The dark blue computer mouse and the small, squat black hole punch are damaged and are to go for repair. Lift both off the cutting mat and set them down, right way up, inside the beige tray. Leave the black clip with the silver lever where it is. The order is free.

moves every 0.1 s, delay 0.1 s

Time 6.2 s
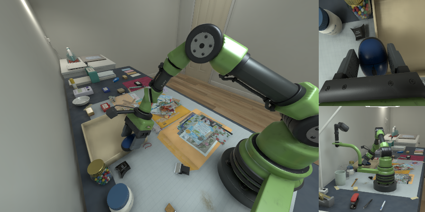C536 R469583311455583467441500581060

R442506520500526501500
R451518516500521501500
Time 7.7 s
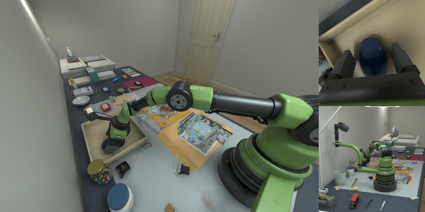C536 R448597318447583483469500595077

R502466498500499499500
R507453493502494496500
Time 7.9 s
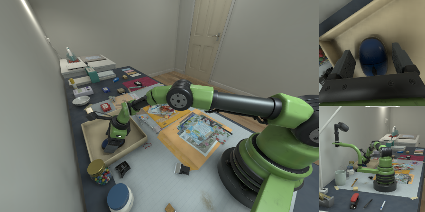C536 R448594318447583483469500595077

R513454486503489492500
R522464474504484489500
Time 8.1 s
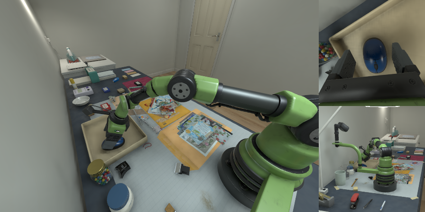C536 R449586316450585482465500594077

R530477464505481487478
R536492456507479487500
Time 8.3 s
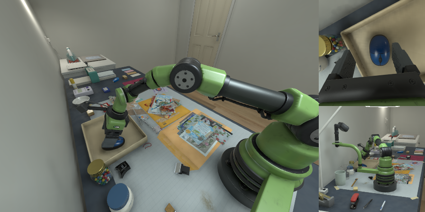C536 R453581312457588479456500590075

R539505452508479487500
R538516454508479487500
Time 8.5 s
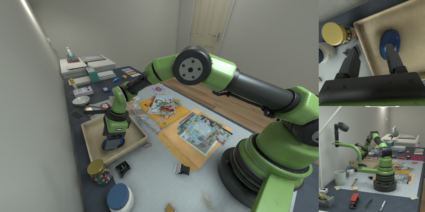C536 R459581304466592479446499584055

R535524458508479488500
R526529469507482490500
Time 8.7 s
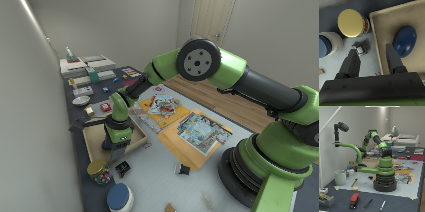C536 R465584298474594480437499578055

R517530479506487492500
R508522489504492495500
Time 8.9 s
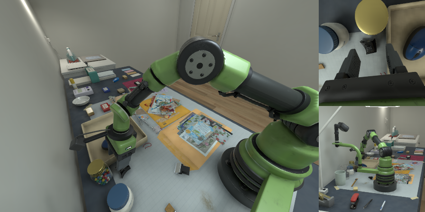C536 R468589293480596481431500572055

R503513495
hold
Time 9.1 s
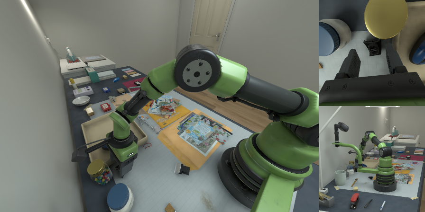C536 R469592292483597483428500570055

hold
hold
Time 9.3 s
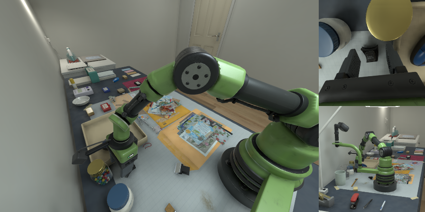C536 R469592292483597483428500569055

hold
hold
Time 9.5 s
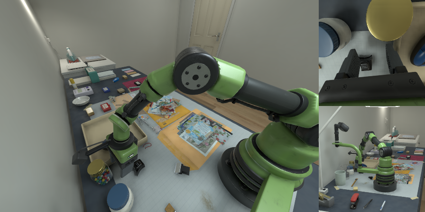C536 R469592292483597483428500569055

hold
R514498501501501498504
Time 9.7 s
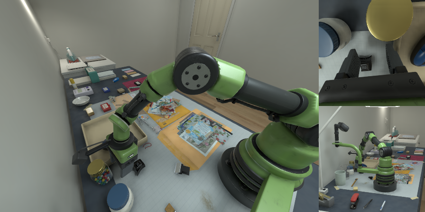C536 R469592292483597483428500569055

R527497503503501497500
R535498504504502496500
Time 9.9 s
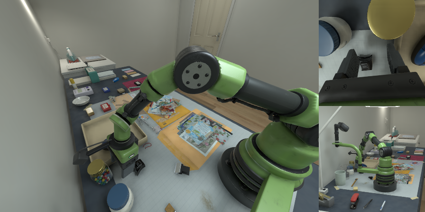C536 R472592292484597484428500570059

R533502504504502496500
R523503503503501497500
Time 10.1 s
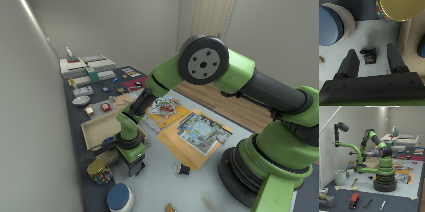C536 R478592293486598486429500571059

hold
hold
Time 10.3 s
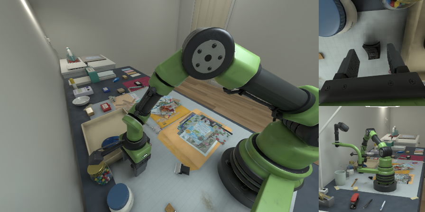C536 R481592294487598487429500571059

hold
hold
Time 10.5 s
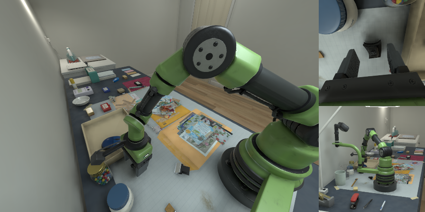C536 R481592294487598488429500571059

R500507500500501500500
R500514500
R500518500500502500500
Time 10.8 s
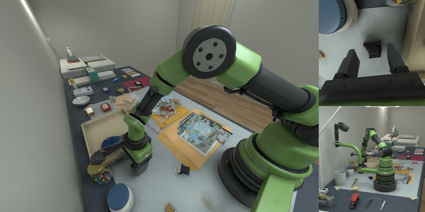C536 R481593294487598488430500571059

R500518500
R500516500
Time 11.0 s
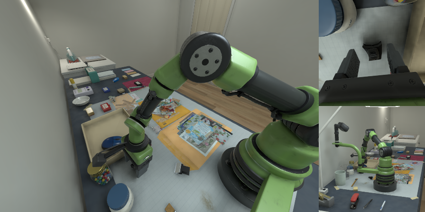C536 R481596294487598488430500572059

R500513500
R500510500
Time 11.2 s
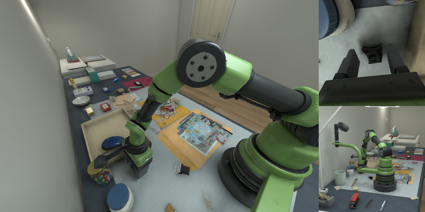C536 R481599294487598488431500572059

R499508500
hold
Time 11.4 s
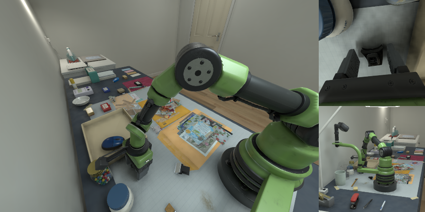C536 R481600294487598488431500572059

hold
hold
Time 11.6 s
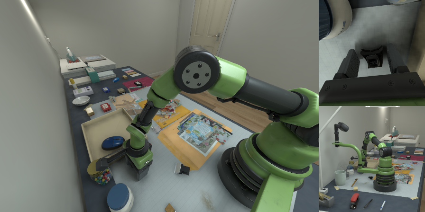C536 R481601294487598488431500572059

R500500499500500500478
hold
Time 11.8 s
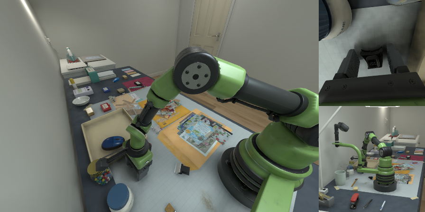C536 R481601294487598488431500572059

hold
hold
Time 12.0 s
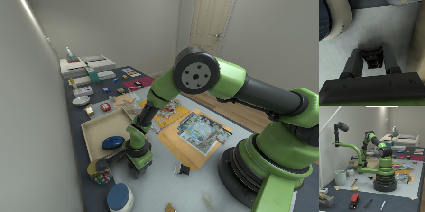C536 R481601293487598488431500572042

R500499500
R501495501500500500492
